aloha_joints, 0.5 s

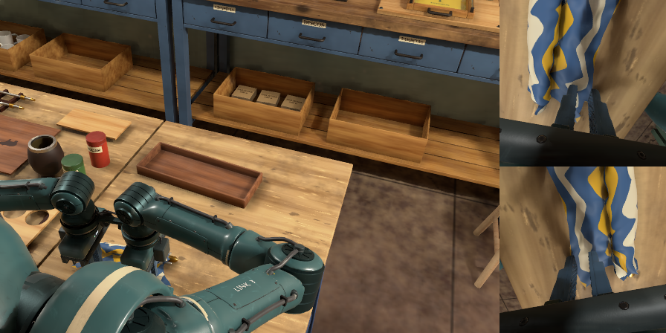R joints 64 25 -86 107 63 -89 -17, 384 -49 14, 4 1 -100, 99 13 4, 17. L joints 50 27 -73 112 54 -99 -7, 368 69 14, 4 0 -100, -99 -13 -4, 17. Torso joints 386. Base. Camera -148 -415 816, 74 23 -63, 33 -94 4
[0.876, 0.471, -1.266, 1.948, 0.944, -1.734, -0.120, 0.15, 1.111, 0.439, -1.508, 1.859, 1.097, -1.546, -0.292, 0.16, 0.386, 0.000, 0.000, 0.000]

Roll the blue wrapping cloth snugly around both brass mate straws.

[0.874, 0.464, -1.271, 1.929, 0.943, -1.730, -0.128, 0.12, 1.106, 0.438, -1.512, 1.851, 1.091, -1.538, -0.298, 0.13, 0.386, 0.000, 0.000, 0.000]
